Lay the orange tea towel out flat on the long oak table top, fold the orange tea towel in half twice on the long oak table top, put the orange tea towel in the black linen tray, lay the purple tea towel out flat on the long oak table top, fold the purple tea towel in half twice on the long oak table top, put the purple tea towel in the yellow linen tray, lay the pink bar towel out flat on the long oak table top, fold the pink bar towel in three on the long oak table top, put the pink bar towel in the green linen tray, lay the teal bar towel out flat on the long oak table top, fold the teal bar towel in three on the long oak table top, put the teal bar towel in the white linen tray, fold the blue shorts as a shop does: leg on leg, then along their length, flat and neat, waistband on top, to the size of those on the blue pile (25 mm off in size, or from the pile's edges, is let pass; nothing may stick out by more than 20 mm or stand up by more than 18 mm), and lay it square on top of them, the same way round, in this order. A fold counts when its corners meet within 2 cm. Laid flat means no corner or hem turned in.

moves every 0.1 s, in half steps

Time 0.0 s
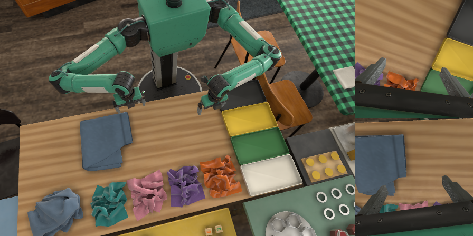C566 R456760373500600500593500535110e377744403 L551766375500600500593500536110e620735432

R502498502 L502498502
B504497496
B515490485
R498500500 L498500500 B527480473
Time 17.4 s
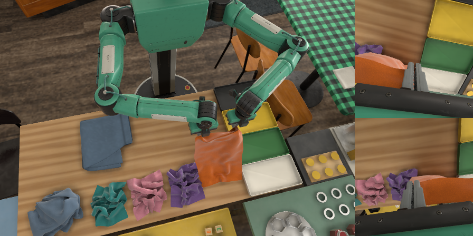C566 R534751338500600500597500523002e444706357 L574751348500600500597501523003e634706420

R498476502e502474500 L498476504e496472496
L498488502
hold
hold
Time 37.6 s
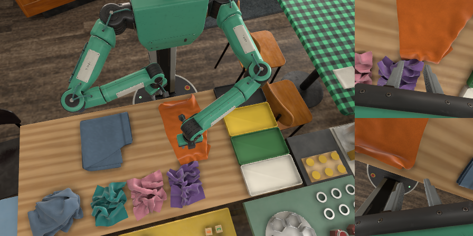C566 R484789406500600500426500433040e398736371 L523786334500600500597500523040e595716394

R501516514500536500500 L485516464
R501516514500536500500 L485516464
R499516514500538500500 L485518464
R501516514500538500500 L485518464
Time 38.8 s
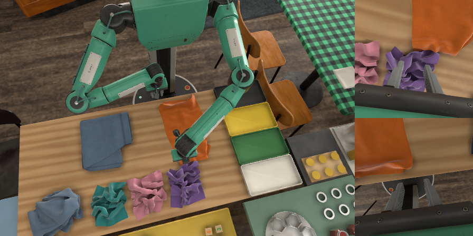C566 R484796411500600501403500476040e398747376 L517793320500600500597500523040e577720389

R511526489498500500494 L505528511500500500494
R523554474 L508558517
R529568471e512516505 L512574519500498500500
R533566473e516516504 L514574519
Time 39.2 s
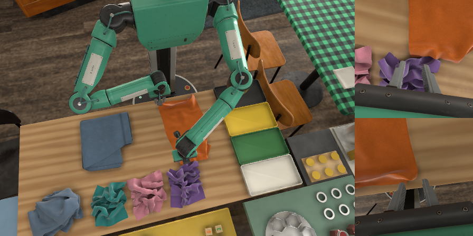C566 R488807406500600500403500476034e400749377 L519805322500600500597500523034e578726391

R531566473e518520504 L514574521
R529562475e516522504 L512566521
R517536486 L509540513
R506510497
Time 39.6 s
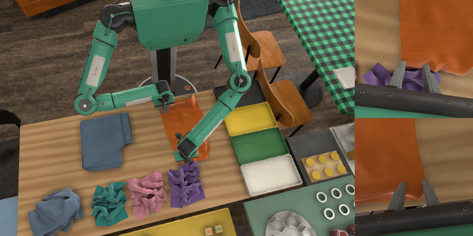C566 R493817401500600500403500476034e404753378 L521817325500600500597500523034e579733393

hold
hold
hold
hold
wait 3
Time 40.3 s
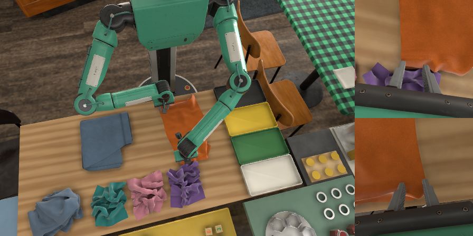C566 R493817401500600500403500476034e404754378 L521817325500600500597500523034e579733393

R500508500500502500500 L502508502
R500518500 L502520502
R500522500 L502528502
R502520500 L502526502
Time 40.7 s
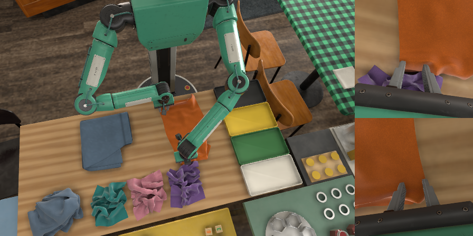C566 R492821401500600500403500477034e403755379 L521821325500600500597500523034e578735393

R502520500 L502526502
R500520500500502498500 L502522502
R500514500 L502512502
R500504502500500500500 L502506504
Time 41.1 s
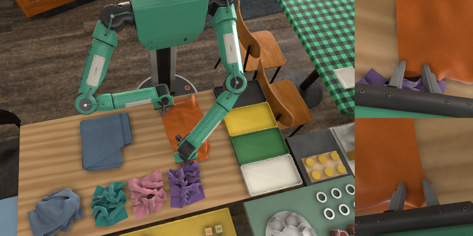C566 R493824400501600500403501477034e403756380 L521824325500600500597500523034e576737394

hold
hold
hold
R502502502500500500497 L502506504502500500497
R502502502500500500496
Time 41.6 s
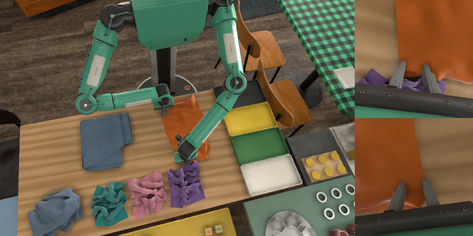C566 R493825401500600500403500477034e403756380 L521824325500600500597500523033e576737394

R500502502500500500508 L502506504500500500500
R500502500500500500497 L502506504500500500497
hold
R500502502500500500497 L502506504500500500497
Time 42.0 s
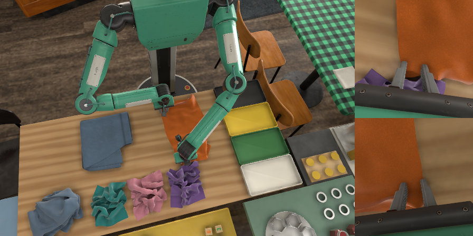C566 R493825400500600500403500477027e403756380 L521824325500600500597500523029e575737394

hold
R502502502500500500497 L504506504500500500497
hold
R502502502500500500497 L504506502500500500497
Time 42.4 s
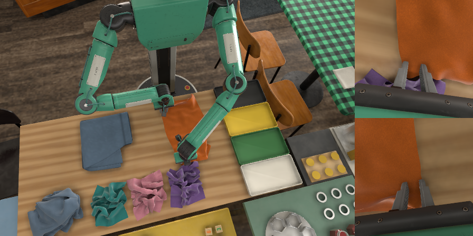C566 R492825400500600500403500477022e403756380 L521824325500600500597500523024e576737394

hold
R502502502500500498497 L502506504502500500497
hold
R500502502500500500497 L502506504500500500497
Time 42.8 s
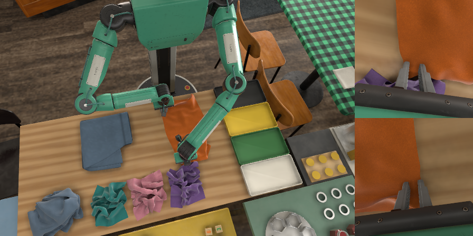C566 R493825400501600500403501477017e403756380 L521824325500600500597500523019e575737394

hold
R502502502500500500497 L502506504500500500497
hold
R502502502500500500497 L502506504500500500497
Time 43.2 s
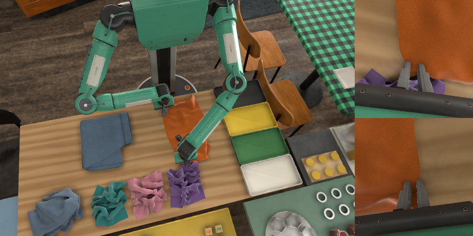C566 R493825400500600500403500477011e403756380 L521824325500600500597500523015e576737394

hold
R502502502500500500497 L504506504500500500497
hold
L504506504502498500497
